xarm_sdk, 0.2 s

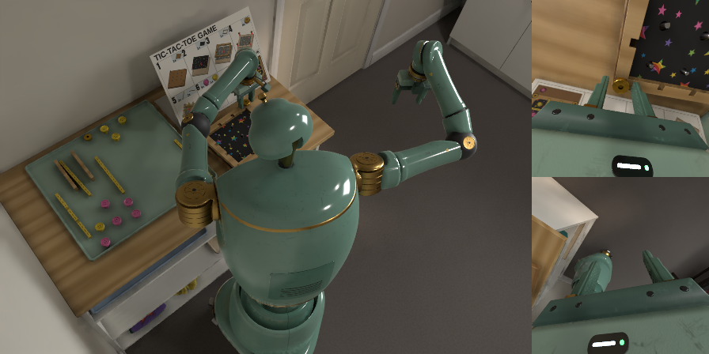R 405 -510 203, 0 0 -100, -17 -99 0, 75. L 620 -5 57, 1 -1 -100, -49 87 -2, 40. Base. Camera -499 257 1386, 50 -17 -85, -23 -97 5
right.set_servo_cartesian([404.9, -509.6, 203.5, -180.0, -0.2, -9.8])
right.set_gripper_position(582)
left.set_servo_cartesian([620.0, -5.0, 57.4, -179.1, 0.2, -150.7])
left.set_gripper_position(311)
base.move(0.0, 0.0, 0.0)

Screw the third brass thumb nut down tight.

right.set_servo_cartesian([404.8, -509.4, 203.6, -180.0, -0.2, -9.8])
left.set_servo_cartesian([619.6, -4.1, 56.7, -179.1, 0.2, -150.7])
base.move(0.0, 0.2, 0.0)
